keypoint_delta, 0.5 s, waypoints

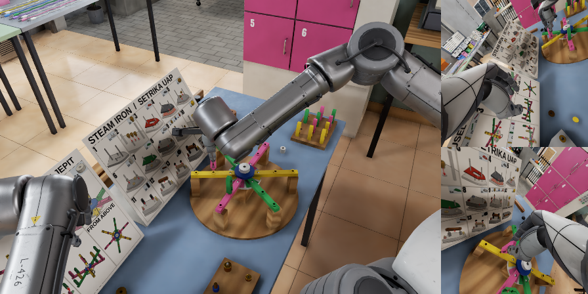R -33 637 706, 1 100 1, 3 -1 100, 0, tips 17 39 134, 18 61 136, 7 49 68, -11 46 60. L -288 560 405, 0 100 0, 7 0 -100, 32, tips 15 -27 134, 25 -75 135, 7 -75 135, -11 -44 71. Base. Camera 804, -1 66 76, 100 2 0

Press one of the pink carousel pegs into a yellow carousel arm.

R500505500500500496500500505t504526489i504473487m500500500r500499501 L500500500500500504501500495t500501500i500501500m500500500r500500500 B500500500
